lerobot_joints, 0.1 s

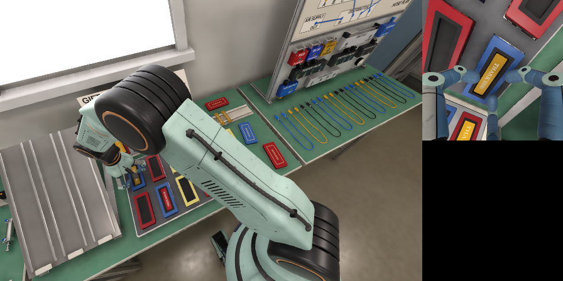R joints -37 44 87 -10 45 -44, 430 333 855, 0 -6 -100, 2 100 -6, 44, tips 0 -30 132, 26 15 133, -26 15 133. Torso joints 278. Base. Head -28 56. Camera 35 177 1516, 49 -26 -83, -47 -88 0
{"j1.pos": -37.4, "j2.pos": 43.9, "j3.pos": 87.4, "j4.pos": -10.3, "j5.pos": 45.1, "j6.pos": -44.1, "grip.pos": 31, "thumb_x.pos": 0.0, "thumb_y.pos": -30.3, "thumb_z.pos": 132.3, "index_x.pos": 26.0, "index_y.pos": 14.7, "index_z.pos": 132.9, "middle_x.pos": -26.0, "middle_y.pos": 14.9, "middle_z.pos": 132.6, "t1.pos": 277.7, "forward.pos": 0.0, "left.pos": 0.0, "turn_left.pos": 0.0, "pan.pos": -28.1, "tilt.pos": 56.0}

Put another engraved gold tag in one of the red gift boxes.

{"j1.pos": -37.0, "j2.pos": 41.6, "j3.pos": 88.5, "j4.pos": -10.1, "j5.pos": 46.3, "j6.pos": -44.8, "grip.pos": 31, "thumb_x.pos": 0.0, "thumb_y.pos": -30.4, "thumb_z.pos": 132.4, "index_x.pos": 25.7, "index_y.pos": 14.6, "index_z.pos": 133.1, "middle_x.pos": -26.0, "middle_y.pos": 14.6, "middle_z.pos": 132.8, "t1.pos": 277.7, "forward.pos": 0.0, "left.pos": 0.0, "turn_left.pos": 0.0, "pan.pos": -28.0, "tilt.pos": 56.0}
